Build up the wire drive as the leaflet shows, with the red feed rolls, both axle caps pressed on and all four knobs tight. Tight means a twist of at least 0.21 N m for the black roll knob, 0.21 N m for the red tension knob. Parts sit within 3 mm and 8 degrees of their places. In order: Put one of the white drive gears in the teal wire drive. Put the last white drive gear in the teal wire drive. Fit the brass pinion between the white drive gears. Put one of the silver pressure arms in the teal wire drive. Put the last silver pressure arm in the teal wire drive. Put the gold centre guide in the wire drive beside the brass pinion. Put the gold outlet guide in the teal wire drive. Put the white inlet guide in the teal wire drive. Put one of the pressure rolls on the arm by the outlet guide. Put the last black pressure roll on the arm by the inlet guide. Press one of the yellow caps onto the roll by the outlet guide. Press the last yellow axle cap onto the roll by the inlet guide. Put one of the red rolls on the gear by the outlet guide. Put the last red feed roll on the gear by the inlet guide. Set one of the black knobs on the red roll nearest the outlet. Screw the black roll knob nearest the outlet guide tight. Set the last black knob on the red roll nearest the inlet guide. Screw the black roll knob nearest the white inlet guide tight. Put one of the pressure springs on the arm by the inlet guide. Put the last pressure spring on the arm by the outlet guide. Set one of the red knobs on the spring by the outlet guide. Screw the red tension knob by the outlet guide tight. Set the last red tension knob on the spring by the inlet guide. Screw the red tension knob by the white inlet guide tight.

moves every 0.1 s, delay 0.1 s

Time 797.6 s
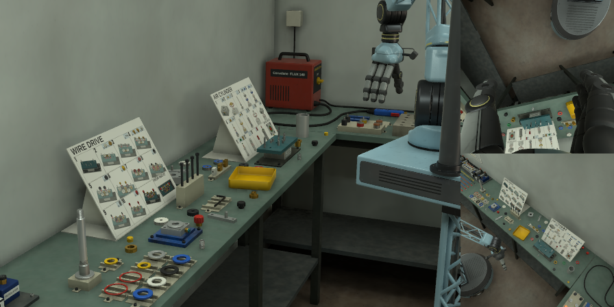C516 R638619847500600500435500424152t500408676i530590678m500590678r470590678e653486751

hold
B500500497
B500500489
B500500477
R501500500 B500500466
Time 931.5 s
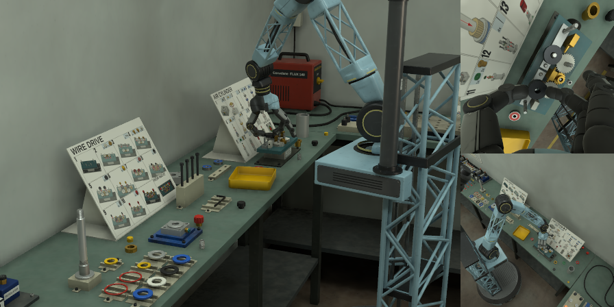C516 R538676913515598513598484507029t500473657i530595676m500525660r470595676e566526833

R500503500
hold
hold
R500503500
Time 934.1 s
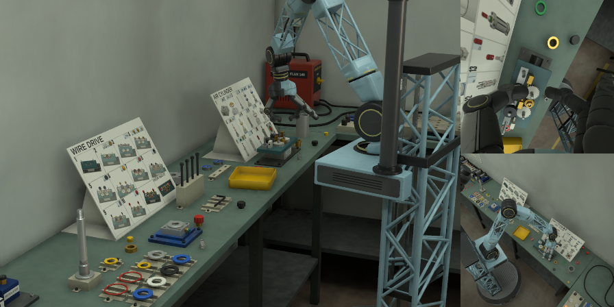C516 R560667942511599507599489492028t500472657i530620661m500524659r470625657e575528851

R537501549499507502500t500501500i500504496m500498500r500500499e511513538
R537500549499507502500m500503502r500503497e511515537
R538499549500507503500i500502498r500503497e511516537
R538500549500507503500i500503497r500503497e512518537
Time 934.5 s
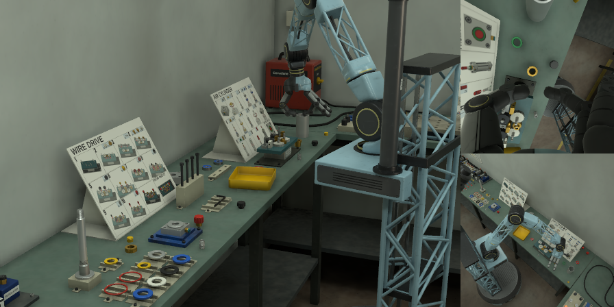C516 R575667961509600503598492483025t500474658i530621660m500522659r470620661e578533864

R538500548500507503500i500503497m500501500r500503497
R537500548500507503500i500505496r500503497
R537500548500507503500r500503497
R538500549500507503500
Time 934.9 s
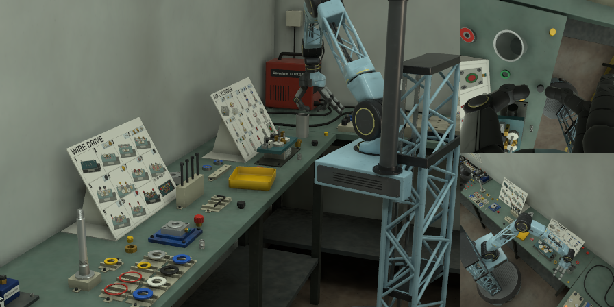C516 R593667985504600501596496471027t500474657i530622659m500524660r470619662e586544885

R537503547500507503500i500501499r500506494
R530518538500506502500r500507494
R521534527500504502500
R510541514501502501500r500503497
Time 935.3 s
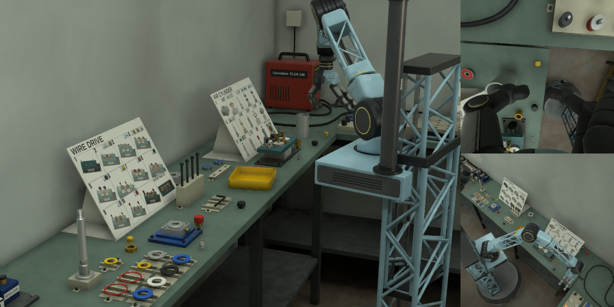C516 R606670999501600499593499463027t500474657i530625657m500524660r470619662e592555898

R503538504r500503497
R498528499
R499518499r500505496
R500508499
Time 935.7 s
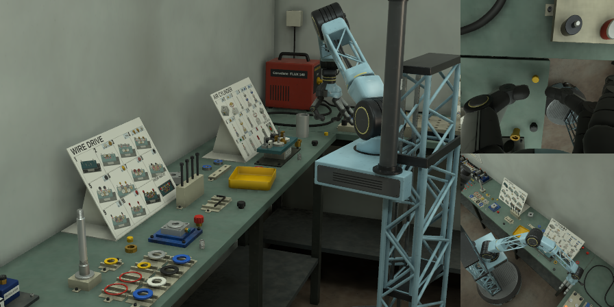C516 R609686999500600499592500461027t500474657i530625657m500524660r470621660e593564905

hold
Rr500501499
hold
hold
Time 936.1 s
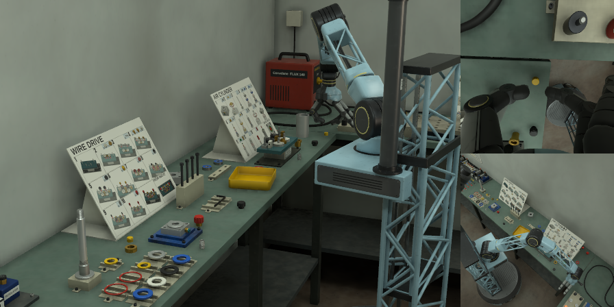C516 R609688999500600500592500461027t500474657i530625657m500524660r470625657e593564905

R499504499
R498509499
R497514498
R497516498
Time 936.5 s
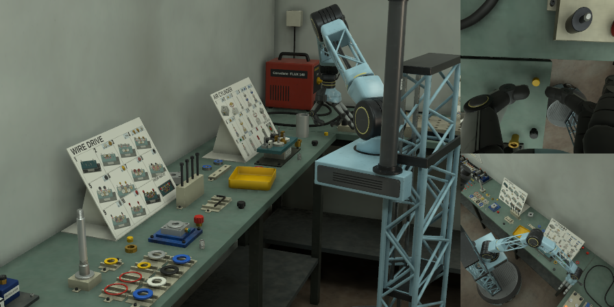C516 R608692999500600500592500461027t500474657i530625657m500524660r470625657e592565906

R498516498
R499515499
R500512500
R500508500
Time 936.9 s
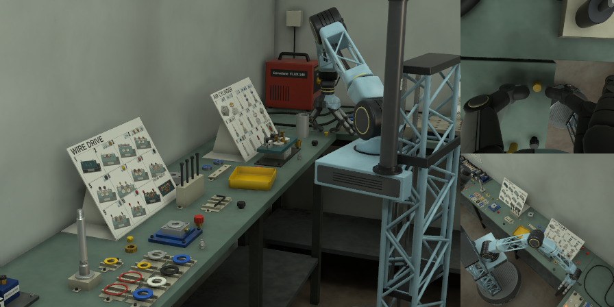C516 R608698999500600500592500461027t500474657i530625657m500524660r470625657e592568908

R500504500
hold
hold
Rt500503501m500496500
Rt500505501m500495500
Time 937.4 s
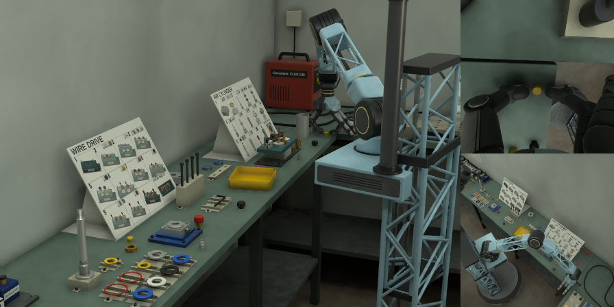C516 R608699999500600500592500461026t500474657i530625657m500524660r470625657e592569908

Rm500495500
Rt500504500m500495500
Rt500503500m500495500
Rt500503500m500495500
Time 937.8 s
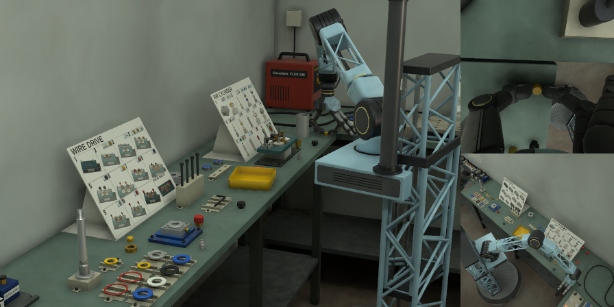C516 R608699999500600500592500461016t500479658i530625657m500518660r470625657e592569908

Rt500504500m500495500
Rt500501498i500499501m500496498r500499501
Rt500505496i500495504m500490494r500495504
Rt500508494i500493506m500486491r500493506
Rt500505497i500493506m500491495r500493506
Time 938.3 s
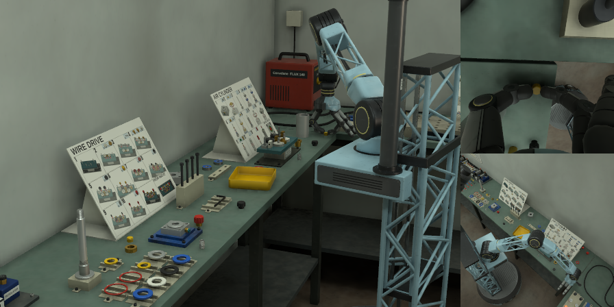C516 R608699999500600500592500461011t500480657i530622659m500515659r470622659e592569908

Ri500492506m500493497r500492506
Rt500505498i500493505m500492497r500493505
Rm500491496
Rt500506498i500495503m500490496r500495504
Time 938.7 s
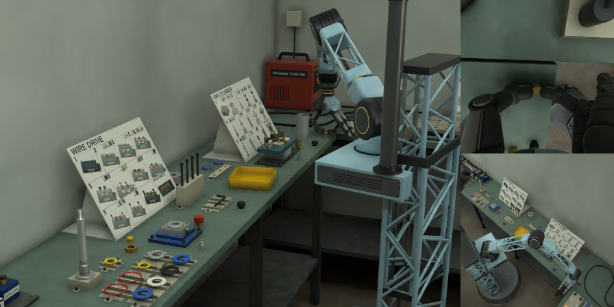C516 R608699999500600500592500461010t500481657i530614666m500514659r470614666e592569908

R500498500t500507497i500494503m500489495r500494504
R500493500i500494504r500495503
R500483500t500508496i500495503m500487494r500499501
R500472499t500509496m500486493r500498501
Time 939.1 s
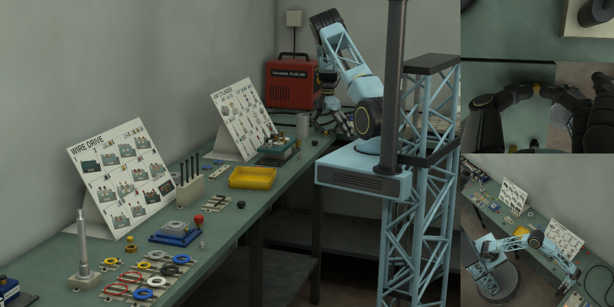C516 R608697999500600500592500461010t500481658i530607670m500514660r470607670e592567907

R500460500t500510495i500496502
R500449500i500497502m500485492r500499500
R494446493500499500500t500511494i500496502m500484490r500498501
R484453481500498500500m500483490r500496502
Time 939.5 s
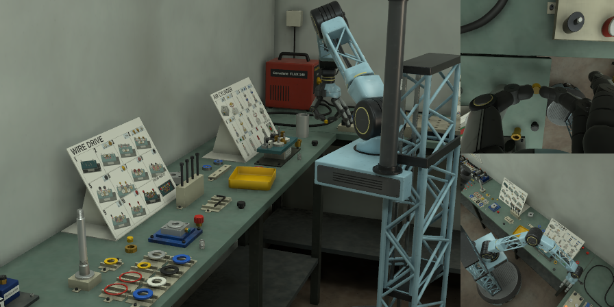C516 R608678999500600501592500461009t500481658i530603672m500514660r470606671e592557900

R474468469499496500500t500512494i500496502m500482490r500494503
R466486460499495500500
R462498454499494500500t500512493i500496502m500481488r500494503
R460500452499494499500
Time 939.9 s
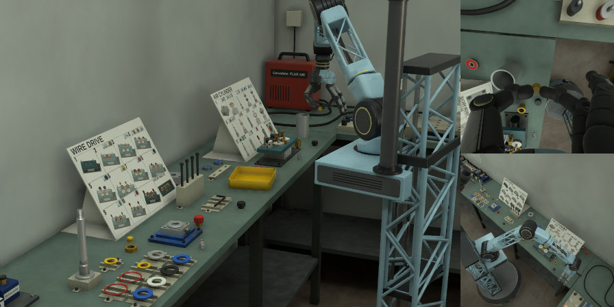C516 R598667993499600501594501466009t500481658i530599674m500514661r470601673e588547889

R460499451500494499500i500497502m500480488r500495502e490476465
R459500451500493500500e493478466
R460500452499493500500
R460500453499494500500
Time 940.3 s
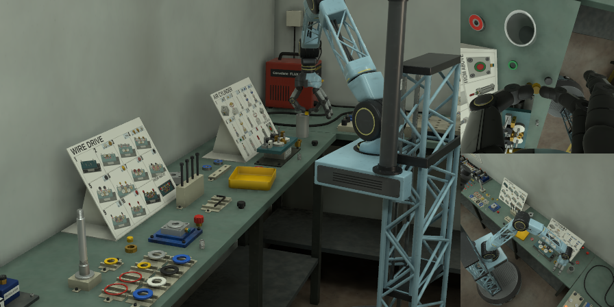C516 R578667969500600501597500477009t500481659i530596676m500514661r470595676e582534869

R460500452499494500500
R460499451499494500500
R460500453499493500500
R461502453499492500500
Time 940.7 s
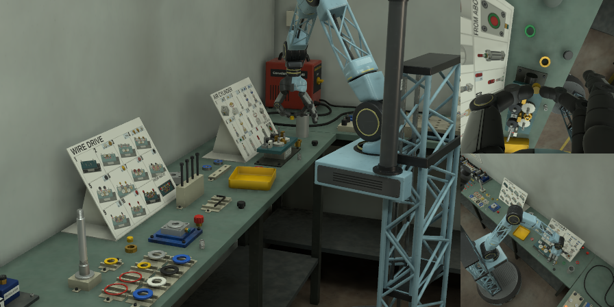C516 R562667950500600501599500485009t500481659i530596676m500514661r470595676e580529858

R465506458499493500500
R471511466499496500500
R481515478
R492516490
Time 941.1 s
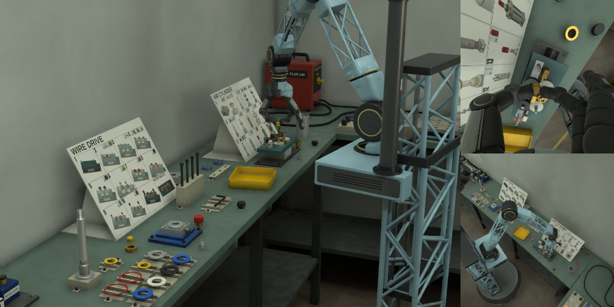C516 R546670931500600500600500494009t500481659i530596676m500514661r470595676e576526848

R499511498
R501505500
R500501500
hold
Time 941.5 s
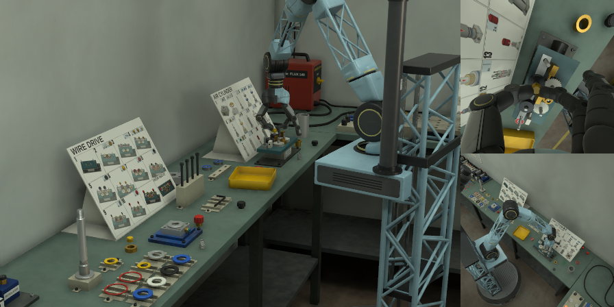C516 R545674930500600500600500494009t500481659i530596676m500514661r470595676e575527849

R500500500500499500500
hold
hold
hold
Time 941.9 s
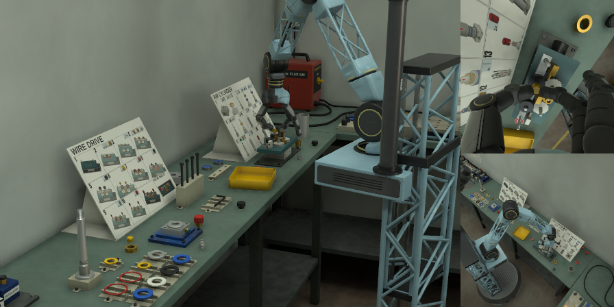C516 R545674930500600500600500495009t500481659i530596676m500514661r470595676e575527849

R501499501
R501499501501500501500
R501502501
R501504500
R500503501
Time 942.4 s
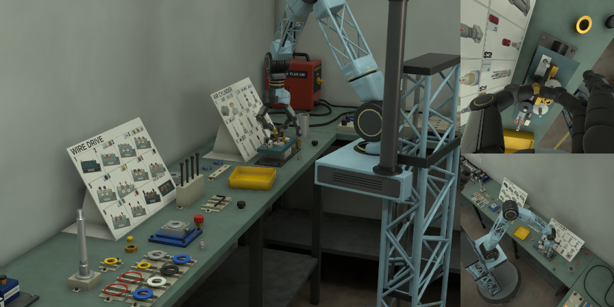C516 R546675930499600501600501495009t500481659i530596676m500514661r470595676e575527849

hold
R500500500
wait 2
R500502500
R500504500
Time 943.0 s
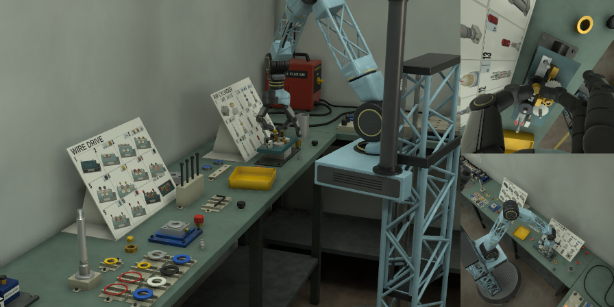C516 R545675930499600501600501495009t500481659i530596676m500514661r470595676e575527850

R500505500
R501507500
R501506501
R501507501
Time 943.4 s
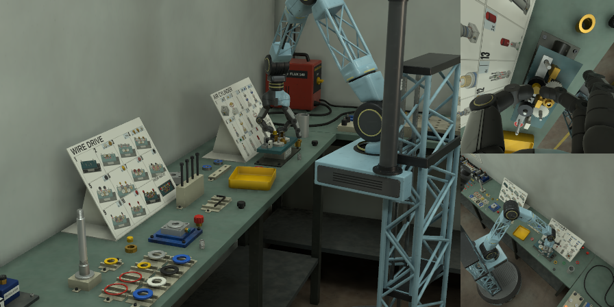C516 R545677930499600501600501495009t500481658i530596676m500514660r470595676e574528851

hold
hold
R501502501
R501498501
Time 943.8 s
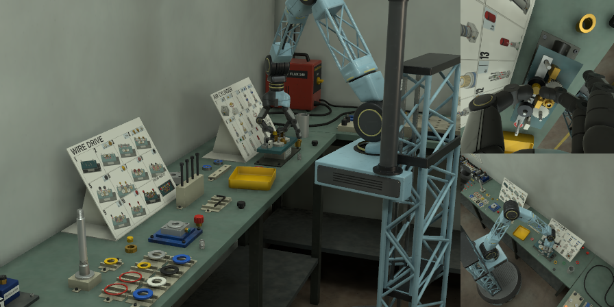C516 R545677930499600501600501495010t500481658i530596676m500514660r470595676e574528851

R501494501500501499500
R501491501
R500493500500500500500
hold
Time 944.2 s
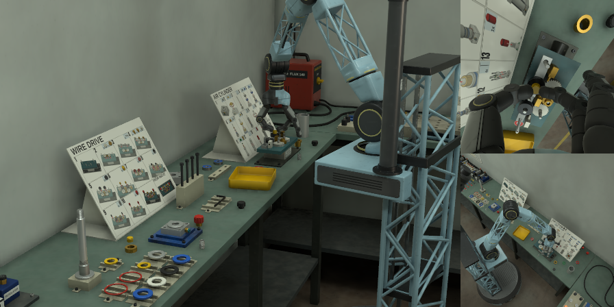C516 R546675930500600501600500494009t500481659i530596676m500513661r470595676e575527849

hold
hold
hold
R500502500
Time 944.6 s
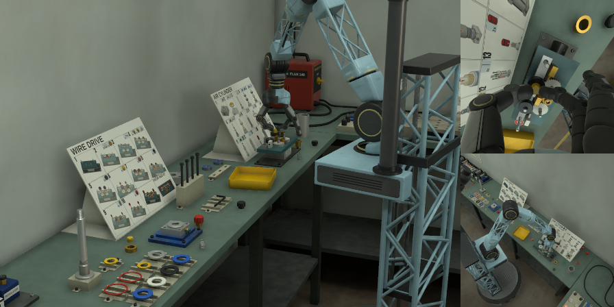C516 R546675930500600501600500494009t500481659i530596676m500513660r470595676e575527849

R499504500t500510494m500486491r500499500
R500503500t500504498m500495497r500499500
R500501500t500499500m500500501r500501500
Rm500501500r500501500
